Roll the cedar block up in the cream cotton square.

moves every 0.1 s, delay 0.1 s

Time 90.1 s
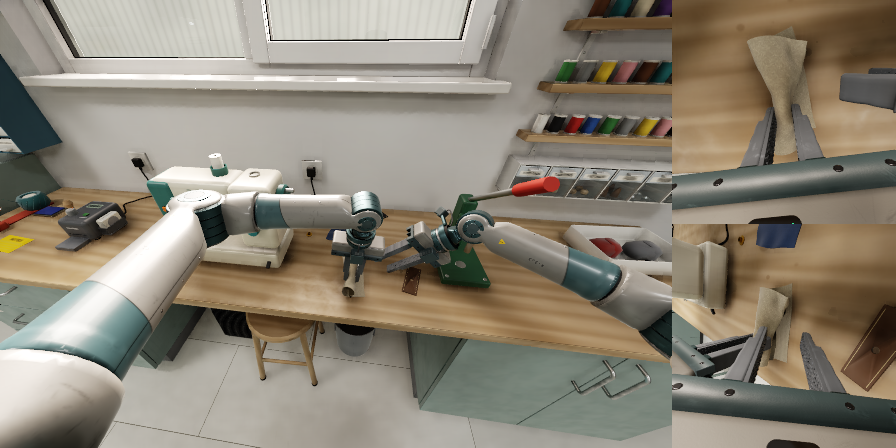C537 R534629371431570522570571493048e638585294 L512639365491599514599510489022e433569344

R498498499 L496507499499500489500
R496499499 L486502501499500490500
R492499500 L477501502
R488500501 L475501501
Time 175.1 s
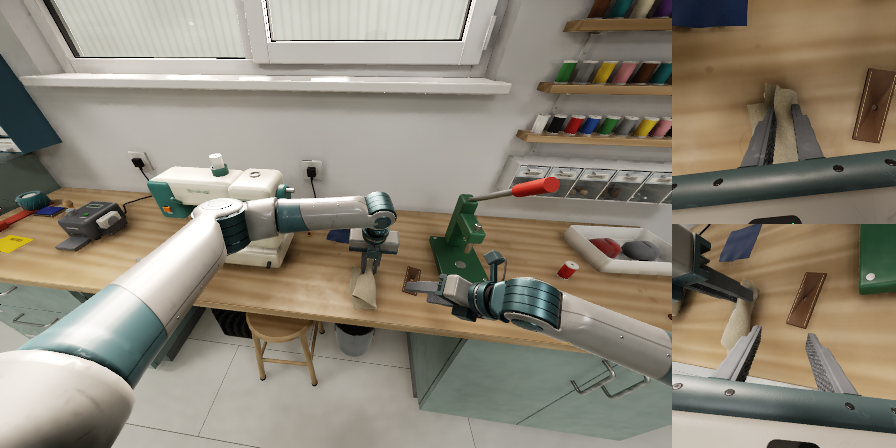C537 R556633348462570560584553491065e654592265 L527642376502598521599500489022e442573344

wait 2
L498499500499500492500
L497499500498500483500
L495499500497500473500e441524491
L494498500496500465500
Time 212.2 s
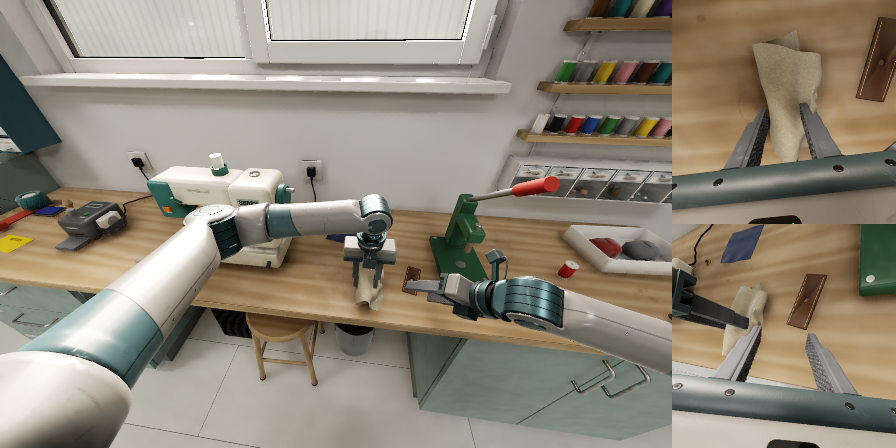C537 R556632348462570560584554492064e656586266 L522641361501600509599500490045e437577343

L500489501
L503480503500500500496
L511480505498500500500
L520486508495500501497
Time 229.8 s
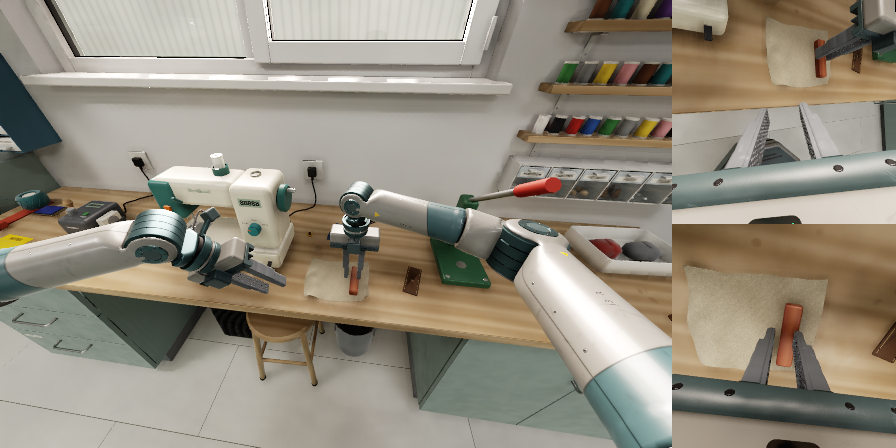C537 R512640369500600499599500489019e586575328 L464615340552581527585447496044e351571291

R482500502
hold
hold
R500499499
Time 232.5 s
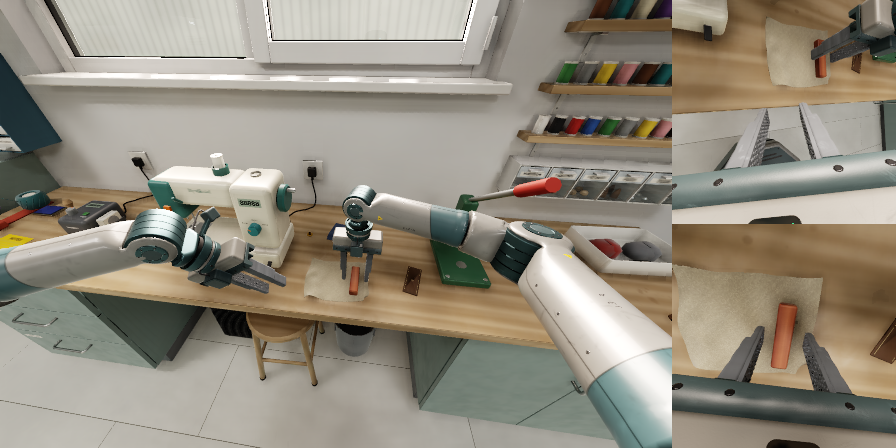C537 R515643368500600500599500487056e590576327 L464615340552581527585447496044e351571291

hold
R501500499
R501499499500500501460
R501499499500500501460
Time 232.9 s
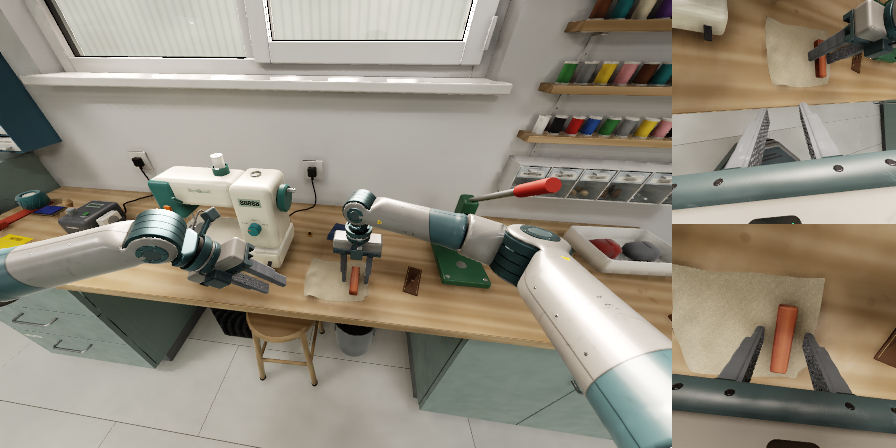C537 R516645368500600500599500487056e590577327 L464615340552581527585447496044e351571291

R501499499500500500460
R500499499500500500473
hold
R501497499
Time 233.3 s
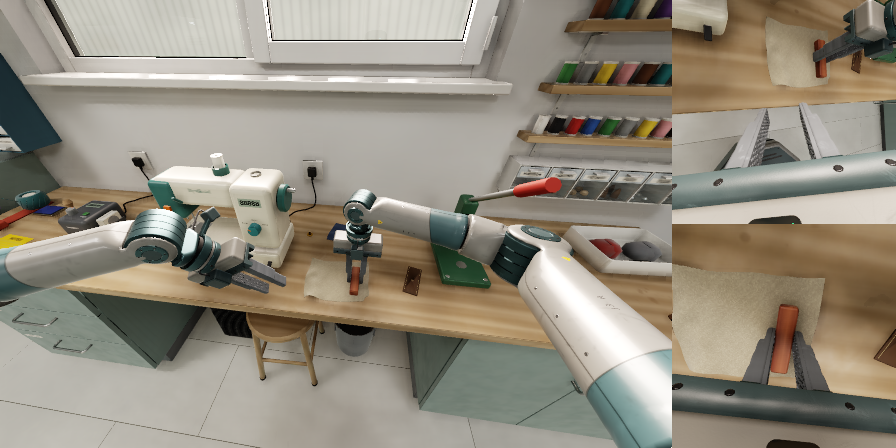C537 R516645368500600500599500487025e590577327 L464615340552581527585447496044e351571291

R500494499
R498492500
R493492500500499500500
R483495502500498500500
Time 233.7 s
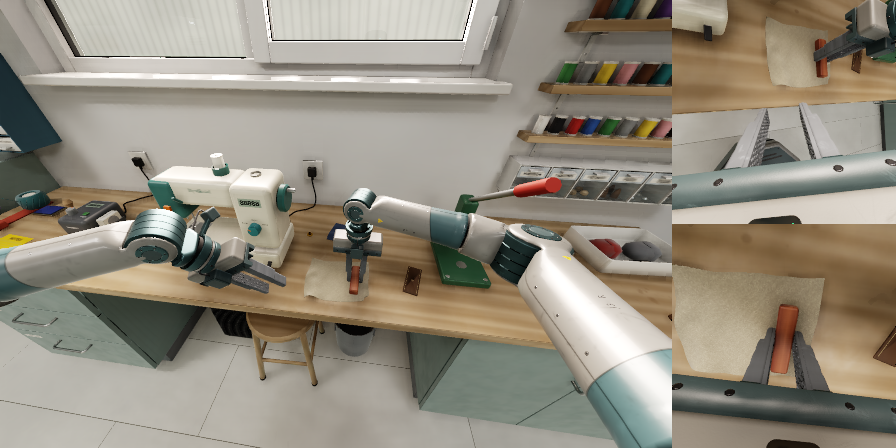C537 R515644368500600500599500487025e590576327 L464615340552581527585447496044e351571291

R475498503500496500500
R471500504501496500500
R475500504501496500500
R484500502
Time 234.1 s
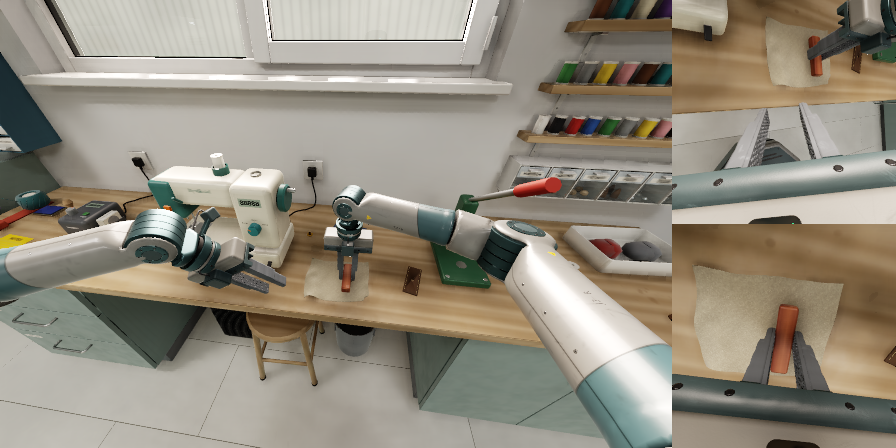C537 R508643370500600499600500490025e583575329 L464615340552581527585447496044e351571291

R493499501
hold
R500499499
hold
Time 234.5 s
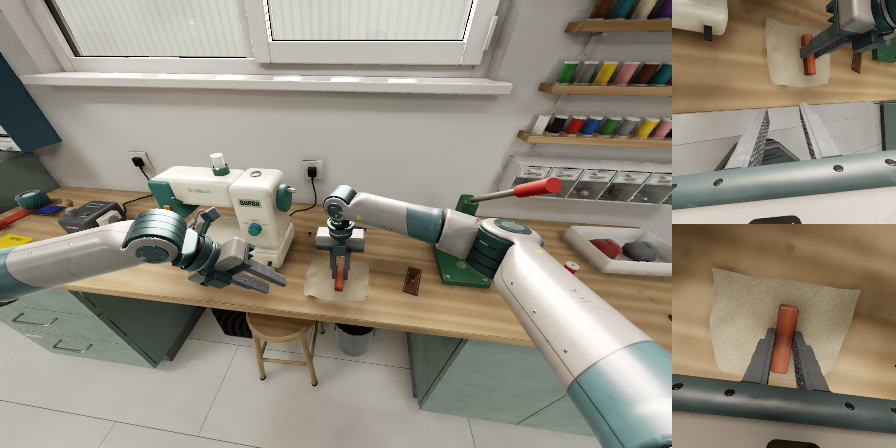C537 R504643370500600500600500492025e579575329 L464615340552581527585447496044e351571291

hold
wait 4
R499501499
R498504500
hold
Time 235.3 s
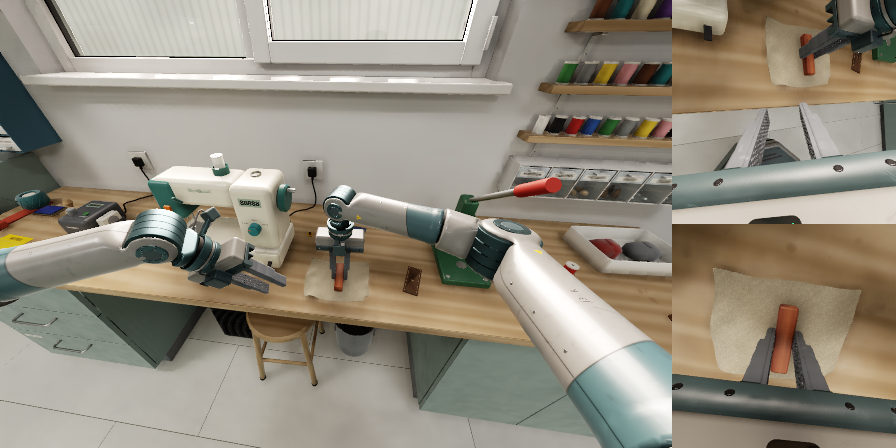C537 R503643370500600500600500492025e579575329 L464615340552581527585447496044e351571291

R500503500500500500515
R501501499500500500513
hold
hold
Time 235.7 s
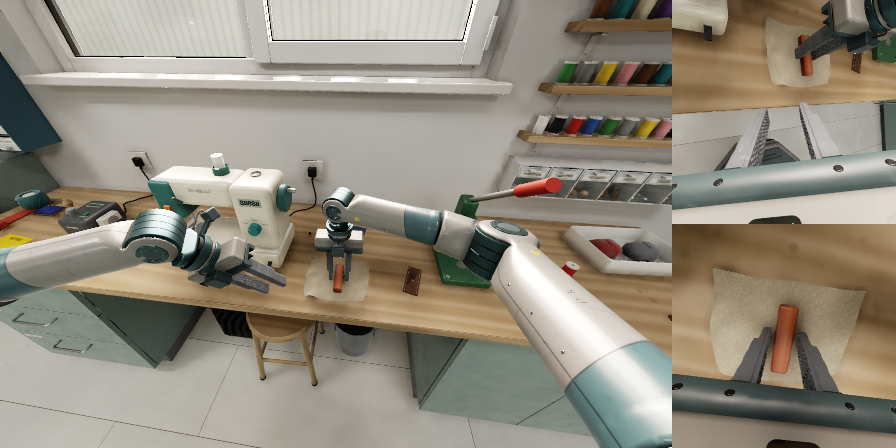C537 R503645371500600500600500492038e578576329 L464615340552581527585447496044e351571291

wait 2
R500490499
R499482499
R494477500
R487480500500500500506 L501499498
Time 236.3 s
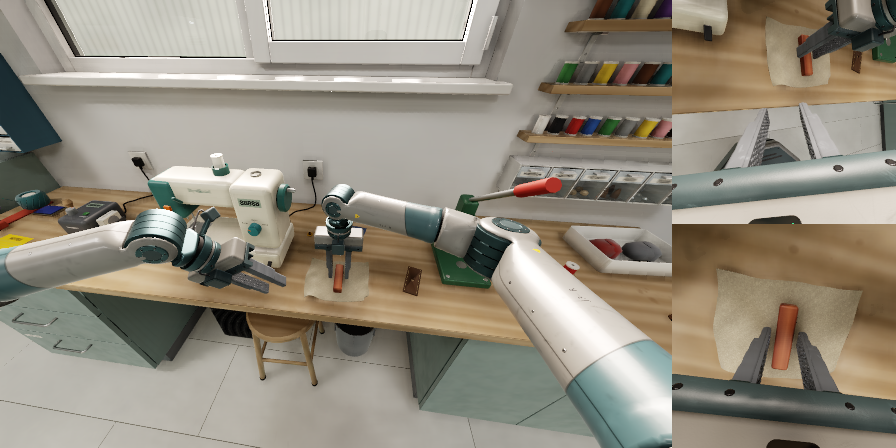C537 R503641371500600500600500492038e578575330 L464615340552581527585447496044e351571291

R474487501
R461494502
R452503503500500499500
R452510503
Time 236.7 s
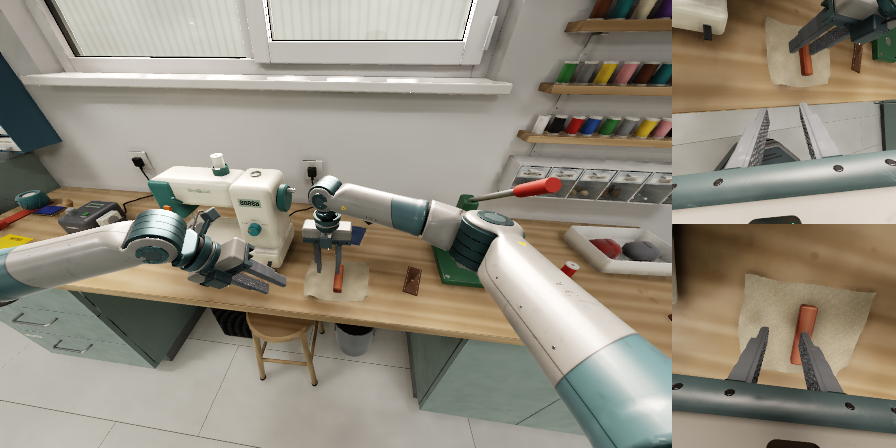C537 R493637371500600500600500492044e570572331 L464615340552581527585447496044e351571291

R464515503501500499500
R480518501
R493516500501500500500
R498514498
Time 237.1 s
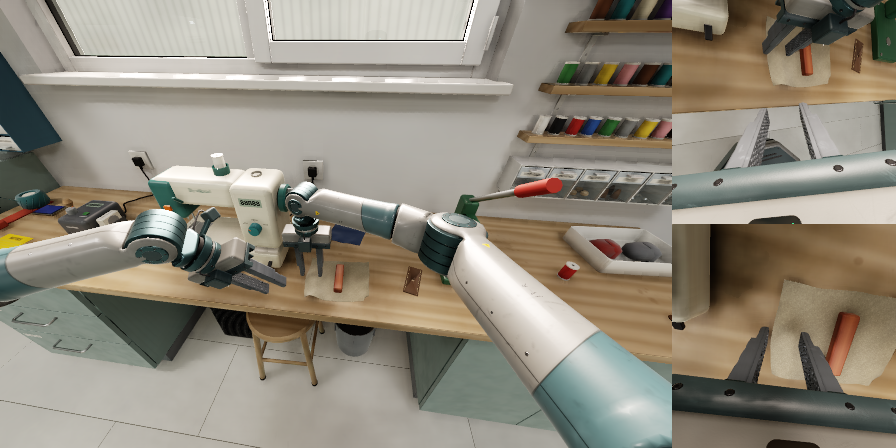C537 R482643372502600500600498492044e556573331 L465615340552581527585447496044e352571291

R499511498
R500509498
R501505499
R502504499500500500489
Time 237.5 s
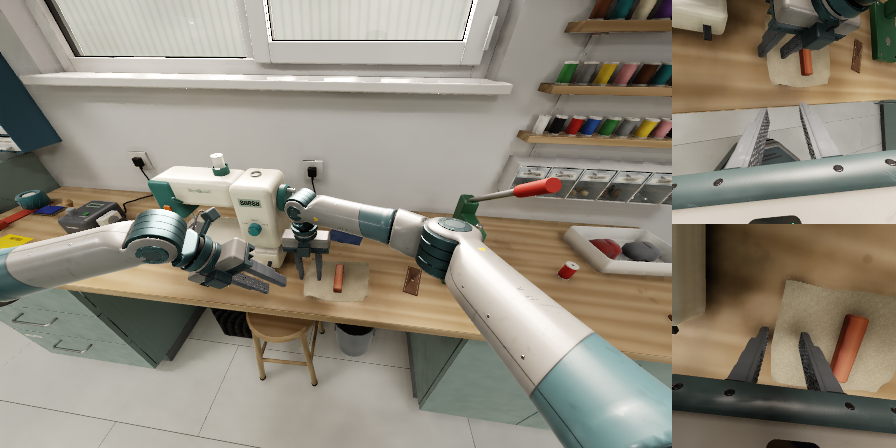C537 R481646372502600500600498492044e554575331 L465615340552581528585447496044e351571291

R505504499
R507504498500500500479
R509504498500500501500
R509504498500500501490
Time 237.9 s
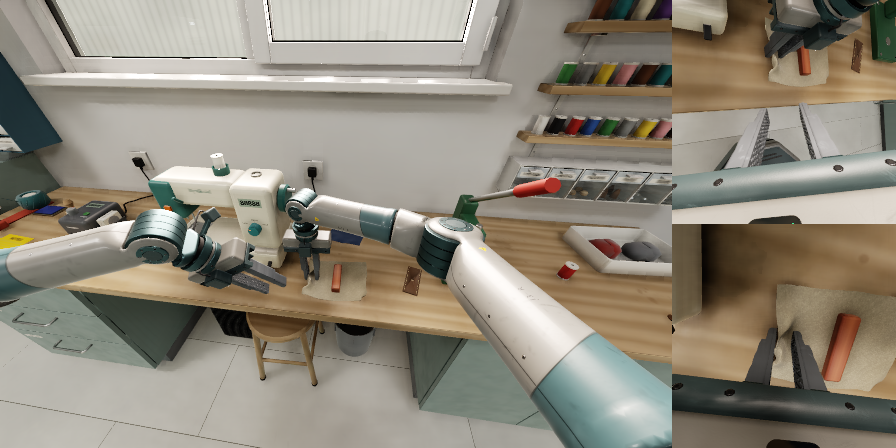C537 R482646373502600500600498492022e555575331 L465615340552581527585447496044e351571292

R511504498
R510504498500500500494
R510504498500500500494
R508504498
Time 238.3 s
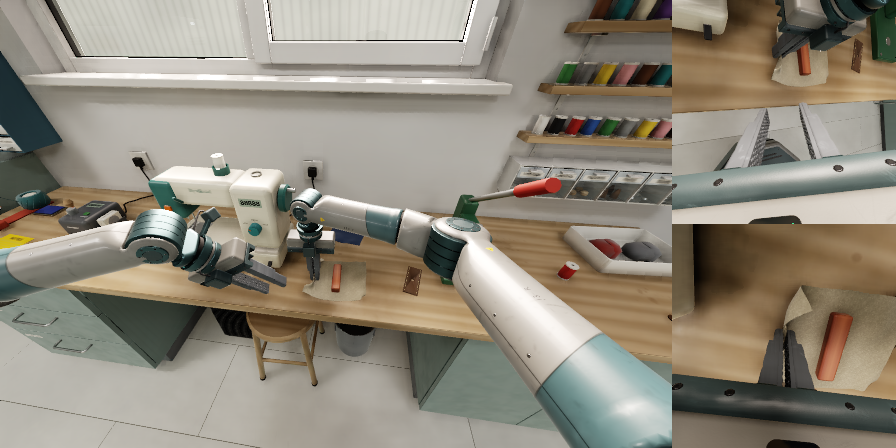C537 R484646372501600501600499493004e558575331 L465615340552581527585447496044e351571292

hold
R505504499
R504504499499500500490
hold
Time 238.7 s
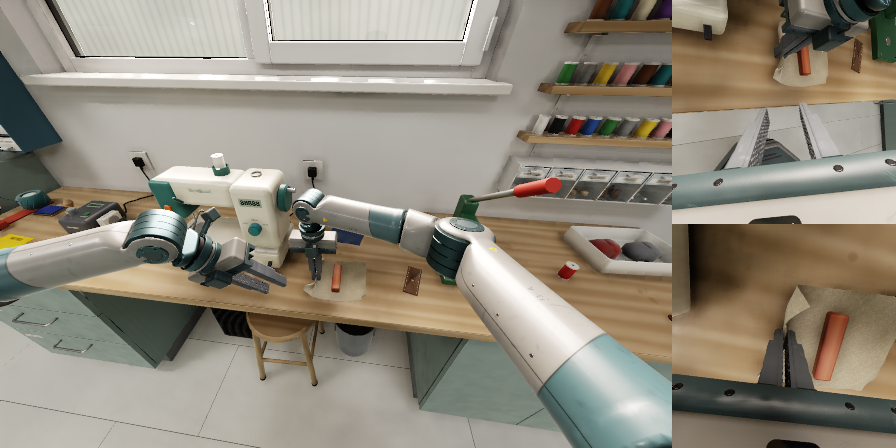C537 R486646372501600501600499493003e560576331 L465615340552581527585447496044e351571292

hold
hold
R504498499
R504491499
R505482499500501500500
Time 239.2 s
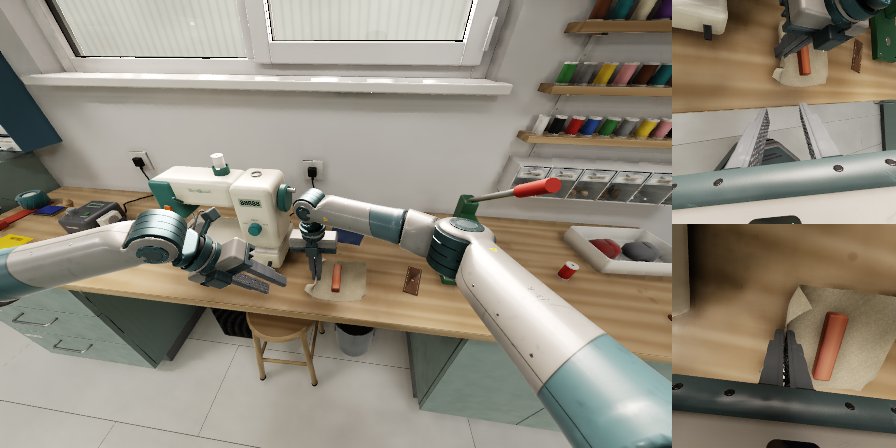C537 R486646372501600500600499493003e560576331 L465615340552581527585447496044e351571292

R505472498501501503500
R511469497501500509500
R519469497501500516500e552504496
R529478497501500521500
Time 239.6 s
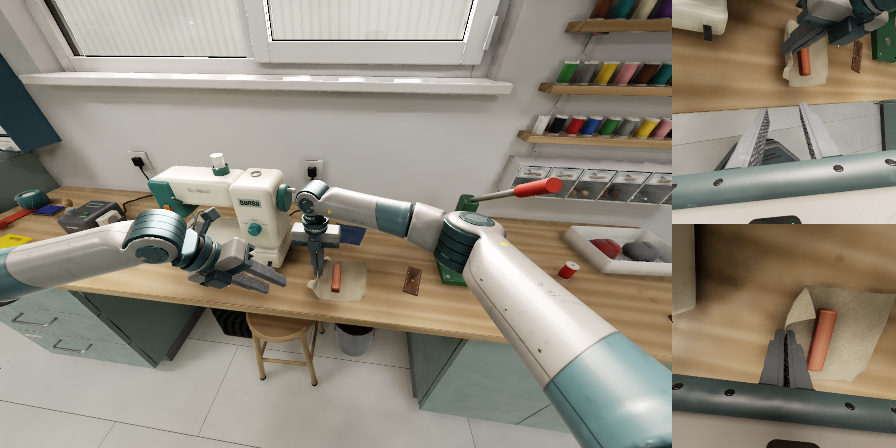C537 R488638372496600501600504492003e570572331 L465615340552581527584447496044e352571291

R534488496501500523500
R534499495502500523500
R531507495502500522500
R526511496502500521500
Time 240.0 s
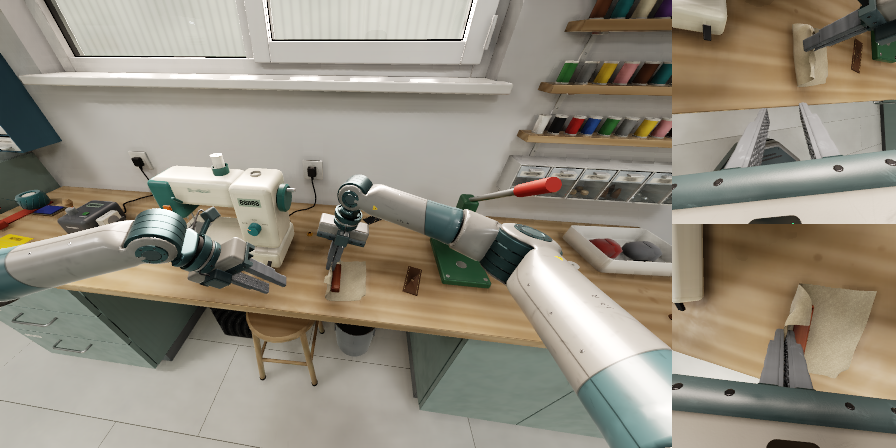C537 R498633371473596503596527492003e589578327 L464615340552581527585447496044e351571291

R522511497501500521500
R518509498501500521500
R514507498501500520514
R509504499502500514511
